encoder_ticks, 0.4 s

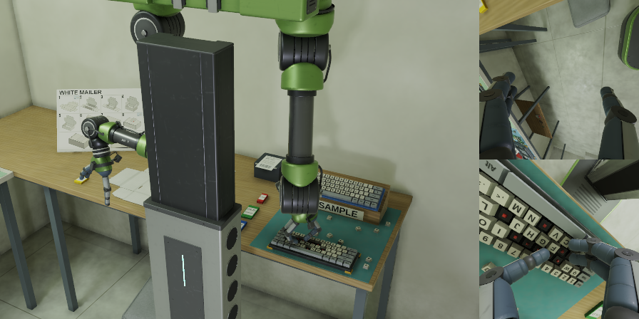R joints -26 -24 93 -37 -63 -92, 279 -173 831, -7 7 -99, -68 72 10, 26, tips 0 -22 130, 12 21 131, -12 21 131. L joints 91 -14 112 -13 -115 -18, 46 524 976, -4 36 -93, -27 -90 -33, 126, tips 0 75 145, 12 -74 147, -12 -74 147. Torso joints 833. Base. Camera -1126 -686 1933, 78 42 -47, 47 -88 0
1748,1771,3111,1628,1328,1004,26,0,-22,130,12,21,131,-12,21,131,3088,1883,3319,1896,744,1843,126,0,75,145,12,-74,147,-12,-74,147,833,0,0,2048

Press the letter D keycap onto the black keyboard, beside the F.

1917,1883,3039,1595,1286,1009,35,0,-27,130,12,25,131,-12,25,131,3088,1883,3319,1896,744,1843,126,0,75,145,12,-74,147,-12,-74,147,833,0,0,2048
